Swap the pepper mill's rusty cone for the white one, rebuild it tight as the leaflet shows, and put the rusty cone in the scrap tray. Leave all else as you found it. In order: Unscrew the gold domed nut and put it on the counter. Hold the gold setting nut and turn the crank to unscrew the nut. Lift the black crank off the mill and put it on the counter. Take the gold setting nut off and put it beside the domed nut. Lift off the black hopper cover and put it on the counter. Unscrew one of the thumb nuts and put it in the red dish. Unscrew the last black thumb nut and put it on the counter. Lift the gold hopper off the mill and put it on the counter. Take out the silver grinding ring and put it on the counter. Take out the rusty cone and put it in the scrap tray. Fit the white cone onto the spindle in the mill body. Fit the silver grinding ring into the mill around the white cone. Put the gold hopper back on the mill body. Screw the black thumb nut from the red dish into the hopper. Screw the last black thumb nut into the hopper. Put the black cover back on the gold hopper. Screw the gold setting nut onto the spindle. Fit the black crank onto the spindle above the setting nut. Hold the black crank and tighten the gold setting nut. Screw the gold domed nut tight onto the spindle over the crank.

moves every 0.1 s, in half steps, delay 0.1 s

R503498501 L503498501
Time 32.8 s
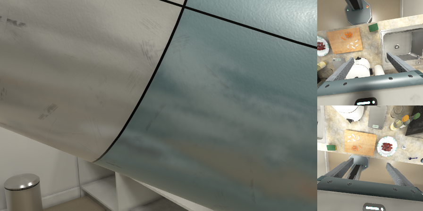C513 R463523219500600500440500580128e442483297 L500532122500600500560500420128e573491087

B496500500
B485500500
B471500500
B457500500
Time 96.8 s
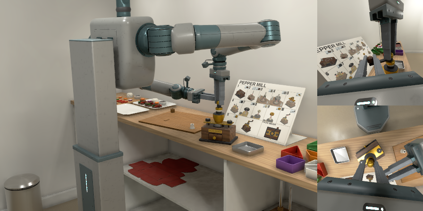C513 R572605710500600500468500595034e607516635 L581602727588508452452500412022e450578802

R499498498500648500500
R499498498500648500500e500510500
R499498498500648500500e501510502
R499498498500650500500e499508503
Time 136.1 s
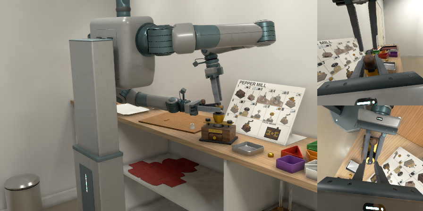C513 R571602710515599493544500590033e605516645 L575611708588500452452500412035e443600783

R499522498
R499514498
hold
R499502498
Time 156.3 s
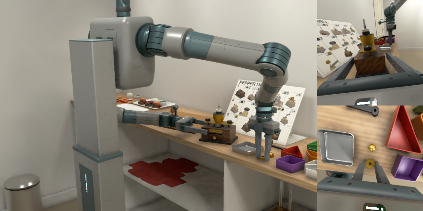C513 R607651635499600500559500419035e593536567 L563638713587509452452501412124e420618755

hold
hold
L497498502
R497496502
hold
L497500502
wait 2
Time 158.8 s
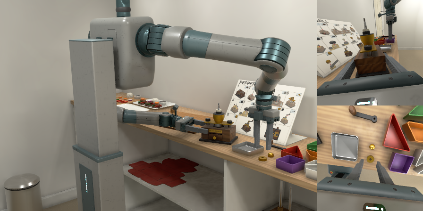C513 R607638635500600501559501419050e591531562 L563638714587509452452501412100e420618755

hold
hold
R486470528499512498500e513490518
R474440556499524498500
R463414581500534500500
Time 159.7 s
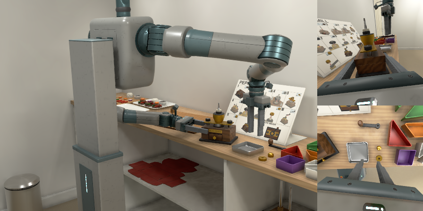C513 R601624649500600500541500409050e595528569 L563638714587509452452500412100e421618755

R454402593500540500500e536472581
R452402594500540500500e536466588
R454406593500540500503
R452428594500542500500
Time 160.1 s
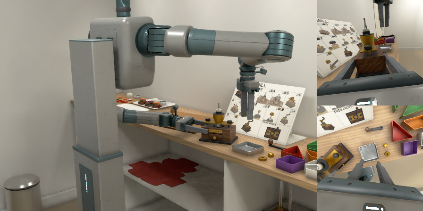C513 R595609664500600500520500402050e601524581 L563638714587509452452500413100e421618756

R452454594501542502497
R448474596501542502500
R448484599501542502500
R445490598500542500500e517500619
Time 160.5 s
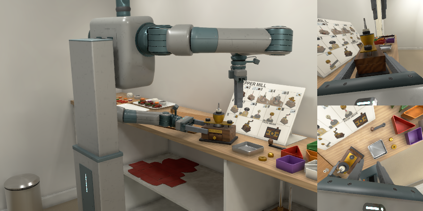C513 R588600678500600500497500400049e606521596 L563638714587509452451500413100e421617755

R442490597500542500500e511498618
R444490596500542500500e507496618
R446488595500540500497
R446490595502540499500
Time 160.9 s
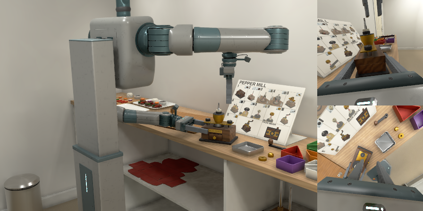C513 R581599692500600500477500403049e608521615 L563638714587509452451500413100e421617755

R448492591502538499500
R460510567502530499500
R475532537
R489548513
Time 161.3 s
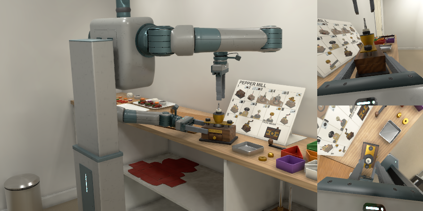C513 R573598708500600500455500411046e608522632 L563638714587509452451500413100e421618756

R497552502
R499536498
R499520498
R497506499
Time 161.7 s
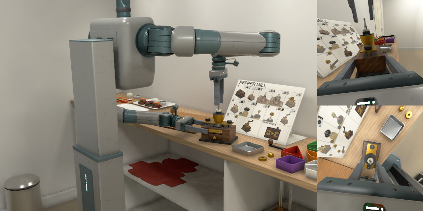C513 R572605710500600500452500412046e607527634 L563638714587509452451500413100e421618756

hold
hold
hold
R497514499500500500497
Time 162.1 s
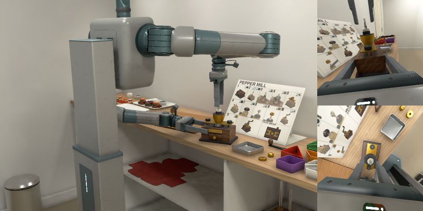C513 R572607710500600500452500412046e607527634 L563638714587509452451500413100e421618756

R495530498500500500494
R495542498
R493546499
R496536500e497518506
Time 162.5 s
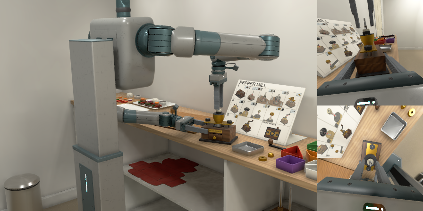C513 R571611710500600500452500412040e607530634 L563638714587509452452500413100e421618756

R496526500
R497518499
R497514499
hold
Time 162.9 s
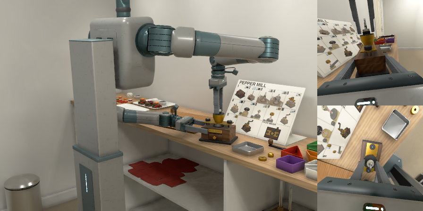C513 R571616710500600500452500412040e606532635 L563638714587509452451500413100e421618756

hold
hold
R499500498500500500472
hold
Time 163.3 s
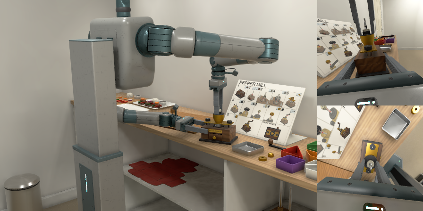C513 R571617710500600500452500412040e606533635 L563638714587509451451500413100e421618756

hold
hold
hold
hold
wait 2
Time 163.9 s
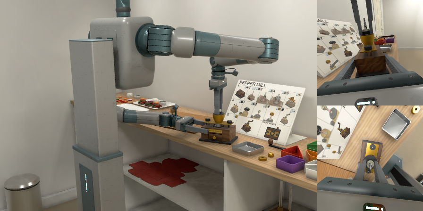C513 R571617710500600500452500412029e606533635 L563638714587509451451500413100e421618756

R499496498
R499494498
R499492498
R497488499
R497488499
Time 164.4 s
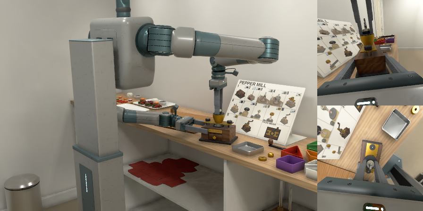C513 R571616710500600500452500412029e606533634 L563638714587509452451500413100e421618756

R497488499
R497484499
R497478499
R497472499
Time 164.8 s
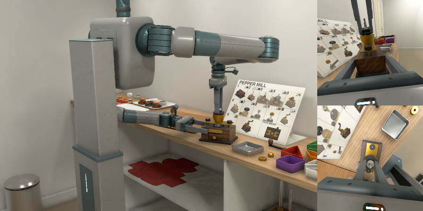C513 R571615710500600500452500412029e606532634 L563638714587509452451500413100e421618756

R497470499
R497470499
R498472501
R498478501
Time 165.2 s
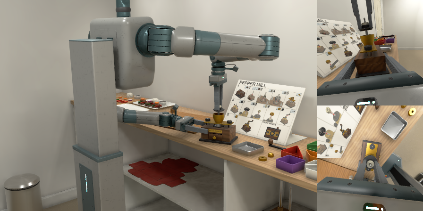C513 R571611710500600500452500412029e607530634 L563638714587509452451500413100e421618756

hold
hold
hold
hold
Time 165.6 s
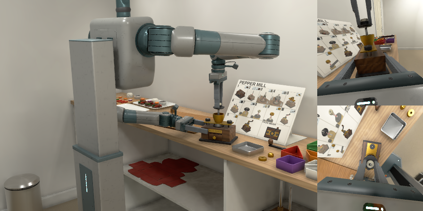C513 R571608710500600500452500412029e607528634 L563638714587509452451500413100e421618756

R497482499
R497468499
R499456498
R499452498
R499450498e502468499
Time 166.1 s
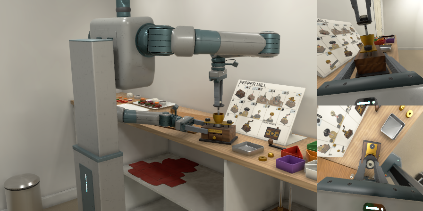C513 R571605710500600500452500412029e607527634 L563638714587509452451500413100e421618756

R503452498e502468496
R524466486e503476480
R550482474e507486455
R572494464
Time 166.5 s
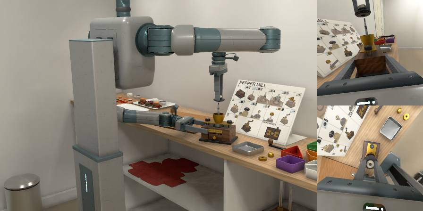C513 R572598710500600500452500412029e607522633 L563638714587509452451500413100e421618756

R583500460
R585500459
R586504461
R585522463
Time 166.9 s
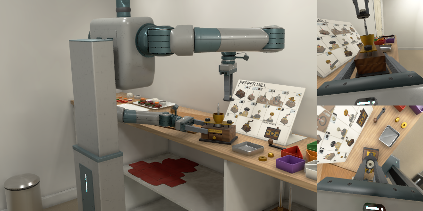C513 R584598704500600500452500412029e608521623 L563638714587509452451500413100e420618756

R588544469
R587562471
R586570474e497530474
R586572474e497528479
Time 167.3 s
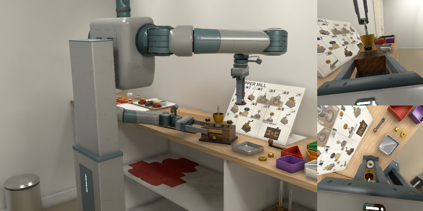C513 R598603699499600500452499412029e608524615 L563638714587509452451500413100e421618756

R584574473
R562582479
R539592487
R519596494
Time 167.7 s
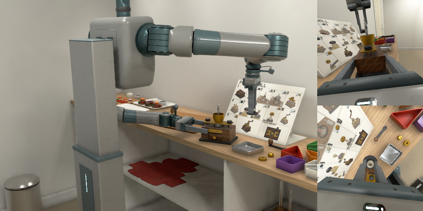C513 R611615695499600500452499412029e607529612 L563638714587509452452500412100e420618755

R510598497
R510600497e494550517
R509600495e492548518
R505586497
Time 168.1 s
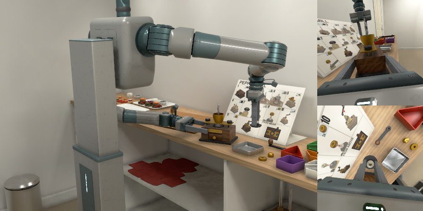C513 R614631694500600500452500412029e606537613 L563638714587509452451500413100e421618755

R502568499
R500554500
R497544499
R497534499
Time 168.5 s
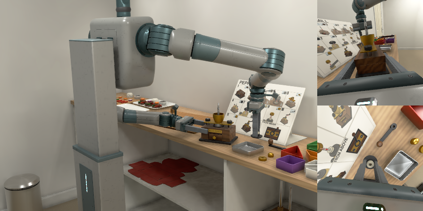C513 R615644694500600500452500412029e605543616 L563638714587509452451500413100e420618755

R497522499
R500514500
R498508501
R497506499
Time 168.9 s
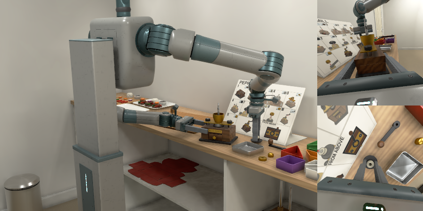C513 R615649693500600500452500412029e605546616 L563638714587509451451500413100e421618755

hold
hold
hold
hold
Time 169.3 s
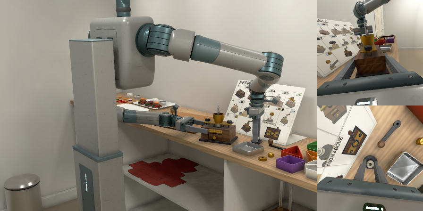C513 R615650693500600500452500412029e604547617 L563638714587509452451500413100e421618755

R498496501500500500515
hold
hold
hold
R497484499
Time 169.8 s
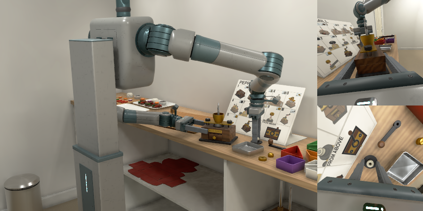C513 R615649694500600500452500412044e605547617 L563638714587509452451500413100e421618755

R497458499
R497432499
R497416499e509454488
R497424499
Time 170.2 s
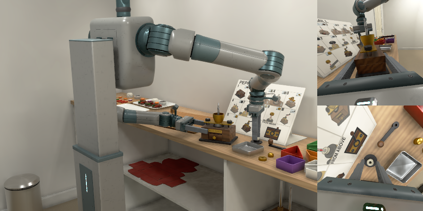C513 R615646694500600500452500412044e605544616 L563638714587509452451500413100e421618755

R497448499
hold
R497490499
hold
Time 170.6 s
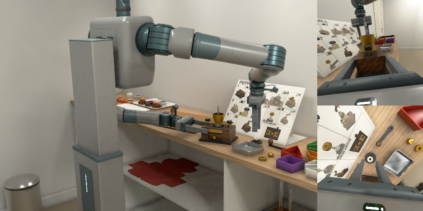C513 R615636694500600500452500412044e606539614 L563638714587509452451500413100e421617755

hold
R483462507
R467428514
R455396523
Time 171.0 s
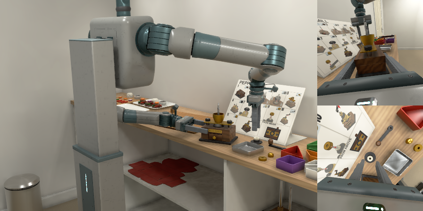C513 R614633694500600500452500412044e606539614 L563638714587509452451500413100e421617755

R448386525500502500500e509446511
R445382529
R445384529
R445384529498502501500
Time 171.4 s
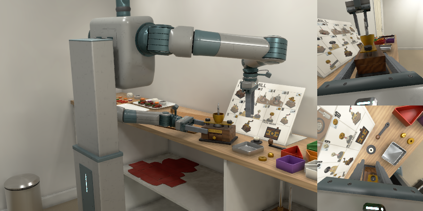C513 R607616698500600500451501413044e607531614 L563638714587509452451500413100e421617755

R442392528498502501503
R425420533e503458542
R406452537500502500496e500476553
R388480538500504500500e498490565
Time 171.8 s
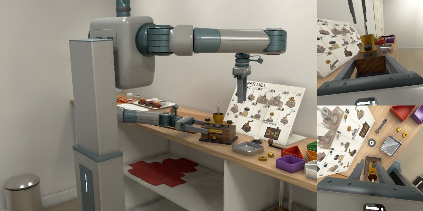C513 R599601702500600500451500413047e608523619 L563638714587509452451500413100e421617755

R380490540500504500493 Le500502488
R379494541
R379494543
R379492541501504502500
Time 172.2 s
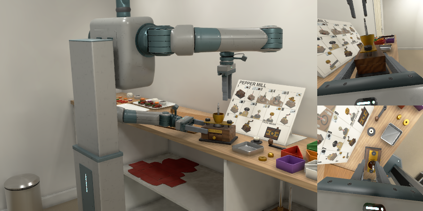C513 R579599710501600500449501414038e608521629 L563638714587509451451500413100e421618755

R382496539
R406516528
R435542516498502501503
R460562507
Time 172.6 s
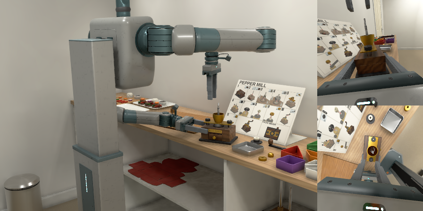C513 R563600716501600500447501415038e606523642 L563638714587509451451500413100e421618755

R474570503500500500495
R485564502
R491556500
R496548500
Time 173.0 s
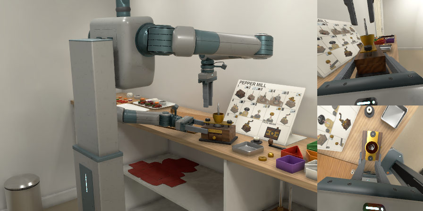C513 R559610717500600500447500415036e604530647 L563638714587509452451500413100e421618755

R497544499
R497544499
R500542500
R499530498
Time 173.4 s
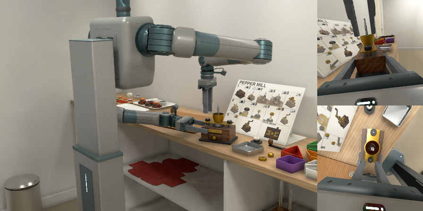C513 R559617717500600500447500415036e603535647 L563638714587509451451500413100e421618755

hold
R499504498
hold
hold
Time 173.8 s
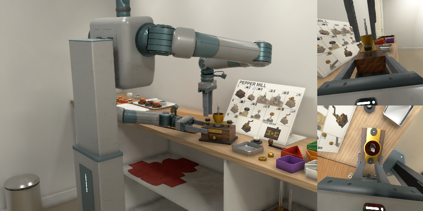C513 R559621717500600500447500415036e603538647 L563638714587509451451500413100e421618755

hold
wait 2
R499500498
hold
hold
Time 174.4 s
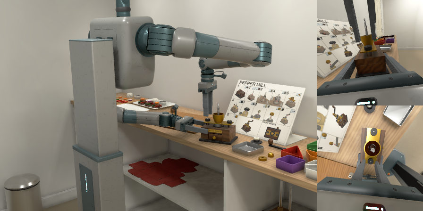C513 R559621717500600500447500415036e603538647 L563638714587509452451500413100e420618755

R500508496500500500503e500500500
R500518496500500500497e499506498
R499528494e499512498
R499530494
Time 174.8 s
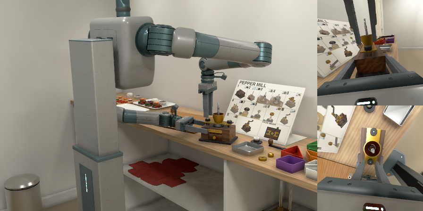C513 R559622717500600500447500415033e603538646 L563638714587509451451500413100e421618755

R497526495
R497518499
R497512499
R498510501
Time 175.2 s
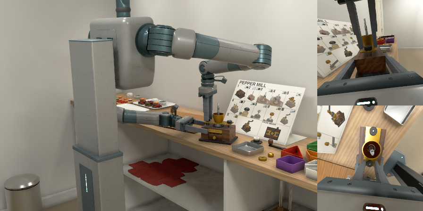C513 R559627716500600500447500415033e603540646 L563638714587509451451500413100e420618755

hold
hold
R499500498
R499500498500500500477
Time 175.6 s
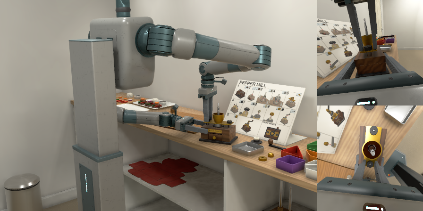C513 R559628716500600500447500415033e602541646 L563638714587509451451500413100e420618755

hold
hold
hold
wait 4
R498498497500480500500
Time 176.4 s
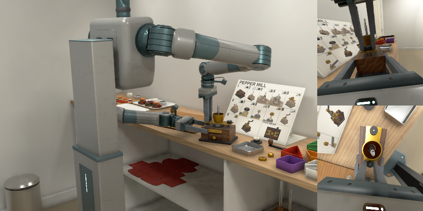C513 R559628716500600500447500415025e602541646 L563638714587509451451500413100e421618755

R498498497500462500500
R498498497500444500500
R498500497500438500500
R498500497500434500500e501482506
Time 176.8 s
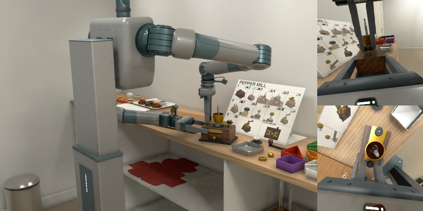C513 R559628716500600500464500407025e603540646 L563638714587509451451500413100e420618755

R498500497500430500500e501480506
R498500497500410500500e502474508
R497500495500386500500e501472511
R497500495500368500500e501470513
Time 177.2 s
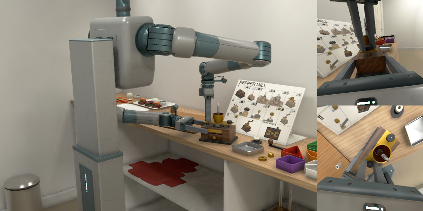C513 R559628717500600500505500400025e603537648 L563638714587509451451500413100e420618754

R497500495500358500500e501470513
R497500495500354500500e501470513
R498500492500352500500e499470514
R498500492500352500500e499468514
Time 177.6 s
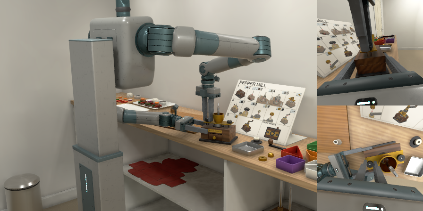C513 R559628717500600500572500430025e603533650 L563638714587509452451500413100e420618755

R500500491500352500500e498470513
R500500491499354498500e498470513 Le502500499
R500500491499354498500e498472513
R501500490499352498500e497470515 Le501502502
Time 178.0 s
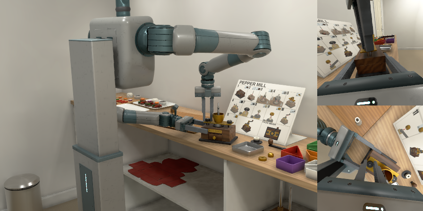C513 R558628717500600501600500492025e603528652 L563638714587509452451500413100e420618754

R502500492499352498500e497468515
R502500492499352498500e495470516
R502500492499354498500e495470516 Le501500502
R503500494501354497500e495470516
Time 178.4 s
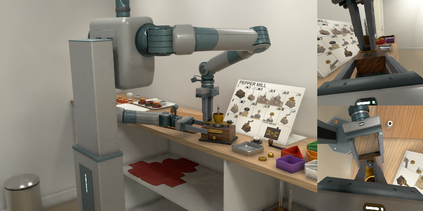C513 R558628717499600501576500566025e602523654 L563638714587509452452500413100e421618755

R505500493501352497500
R503500494501352497500
R504500495501352497500
R504500495501352497500e494472515
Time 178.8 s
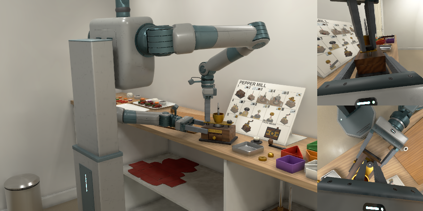C513 R558628716499600500497500600025e602519656 L563638714587509452451500413100e421618755

R504498495501352497500e493474516
R504498495502354499500e493470516
R503498498502354499500 Le503498501
R503498498502354499500
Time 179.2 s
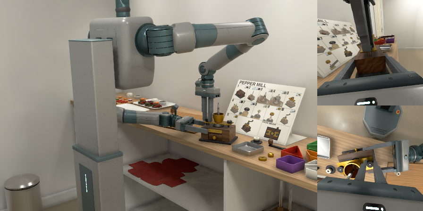C513 R558628716499600499427500568025e601515659 L563638714587509452451500413100e421618755

R503498498502352499500
R503498498502352499500e494478510
R502498499502360499500e494478510
R502498499502396499500e494482510
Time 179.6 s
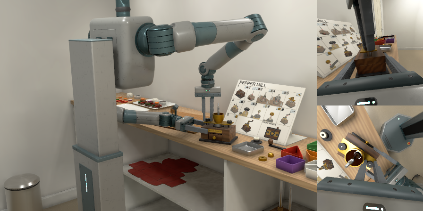C513 R558628716500600499400500505025e600511661 L563638714587509451451500413100e421618755

Le501502502
hold
R499498498500490500500
hold
